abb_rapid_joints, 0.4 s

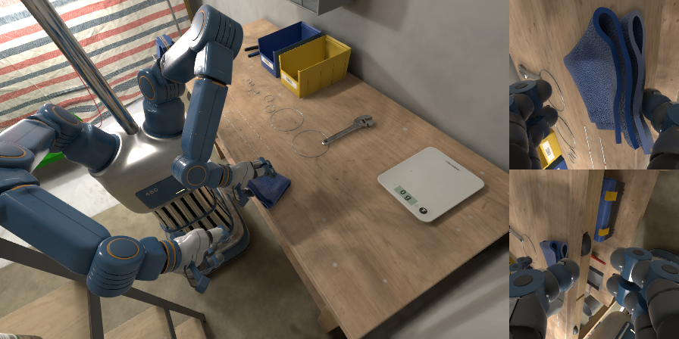R joints -7 62 19 60 4 58 98, 581 116 104, -8 64 -76, 9 -76 -65, 25, tips 0 -25 116, 15 23 117, -15 23 118. L joints 24 43 35 116 91 -88 -29, 444 291 55, 7 70 -71, -7 -71 -70, 74, tips 0 50 116, 16 -47 117, -15 -47 117. Torso joints 161. Camera 825 170 642, -58 18 -80, 47 87 -14
T_ROB_R: MoveAbsJ [-6.6,62.4,19.4,60.2,4.2,57.7,97.5], vmax, fine, tool0;
T_ROB_R: g_MoveTo 25.3;
T_ROB_R: Set_thumb [0.0,-24.5,115.9];
T_ROB_R: Set_index [15.2,23.5,117.2];
T_ROB_R: Set_middle [-15.3,23.4,117.7];
T_ROB_L: MoveAbsJ [23.5,43.4,35.3,115.9,90.5,-88.0,-29.0], vmax, fine, tool0;
T_ROB_L: g_MoveTo 74.3;
T_ROB_L: Set_thumb [0.0,49.8,116.1];
T_ROB_L: Set_index [15.5,-46.7,117.1];
T_ROB_L: Set_middle [-15.0,-47.5,117.3];
Set_torso [160.5];

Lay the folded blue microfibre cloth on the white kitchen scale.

T_ROB_R: g_MoveTo 25.8;
T_ROB_R: Set_thumb [0.0,-24.9,115.9];
T_ROB_R: Set_index [15.0,24.1,117.9];
T_ROB_R: Set_middle [-15.3,23.3,117.7];
T_ROB_L: MoveAbsJ [26.1,41.6,37.1,115.8,92.8,-84.2,-31.8], vmax, fine, tool0;
T_ROB_L: g_MoveTo 47.3;
T_ROB_L: Set_thumb [0.0,35.0,116.1];
T_ROB_L: Set_index [15.5,-35.0,117.2];
T_ROB_L: Set_middle [-15.0,-36.1,117.4];
